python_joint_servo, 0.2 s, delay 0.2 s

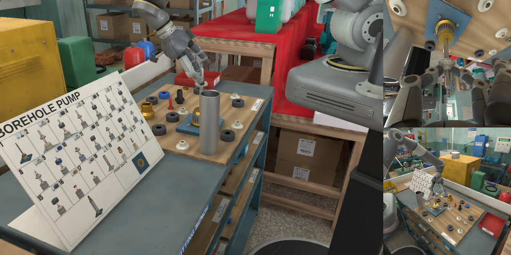R joints -51 46 -34 93 -21 93 36, 485 150 210, -37 -44 -82, 69 -72 7, 15, tips 0 -20 176, 30 106 170, 0 18 178, -30 106 170. Torso joints 880. Base. Camera -238 860 546, 65 -60 -47, -68 -73 0
arm.servo_j([-0.893, 0.800, -0.587, 1.631, -0.365, 1.623, 0.621])
arm.gripper.move(0.015)
arm.move_thumb(0.000, -0.020, 0.176)
arm.move_index(0.030, 0.106, 0.170)
arm.move_middle(0.000, 0.018, 0.178)
arm.move_ring(-0.030, 0.106, 0.170)
torso.move(0.880)
base.move(0.000, 0.000, 0.000)

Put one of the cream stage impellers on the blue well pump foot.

arm.servo_j([-0.866, 0.923, -0.545, 1.633, -0.249, 1.460, 0.690])
arm.gripper.move(0.000)
arm.move_thumb(0.000, -0.014, 0.173)
arm.move_index(0.030, 0.096, 0.176)
arm.move_middle(0.000, 0.008, 0.174)
arm.move_ring(-0.030, 0.096, 0.176)
